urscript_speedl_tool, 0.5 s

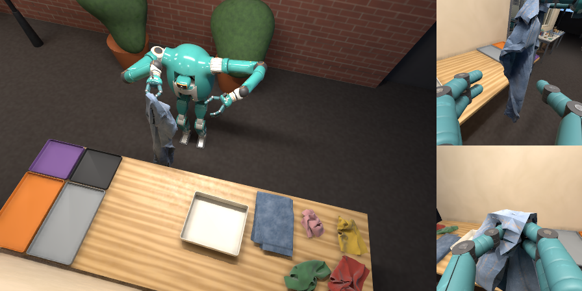R -317 1085 898, 3 9 -100, -100 0 -3, 0, tips 0 -11 145, 12 5 148, -12 6 148. L 11 1206 930, -88 28 -38, -41 -7 91, 79, tips 0 49 146, 12 -47 147, -12 -48 147. Base. Camera 2483, 5 87 48, 100 -5 0

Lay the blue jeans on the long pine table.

speedl(in_tool([0.000, 0.000, 0.000, 0.00, 0.00, 0.00]), a=5) # right
rq_move(255) # right
set_thumb([0.000, 0.000, 0.000]) # right
set_index([0.000, 0.000, 0.000]) # right
set_middle([0.000, 0.000, 0.000]) # right
speedl(in_tool([-0.022, 0.027, 0.127, 0.22, -0.38, -0.06]), a=5) # left
rq_move(93) # left
set_thumb([0.000, 0.000, 0.000]) # left
set_index([0.000, 0.000, 0.000]) # left
set_middle([0.000, 0.000, 0.000]) # left
set_base([0.000, 0.000, 0.000])
